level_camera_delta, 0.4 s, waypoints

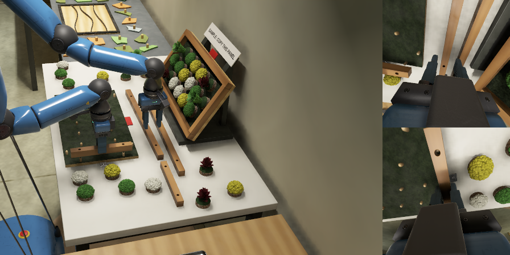R -234 964 1294, 0 100 0, 31 0 -95, 21. L -70 941 1426, 0 100 0, 94 0 35, 38. Base. Camera 1027, 4 55 83, 100 -8 0

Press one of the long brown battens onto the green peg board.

R500505503500500500488 L500500500 B500500500
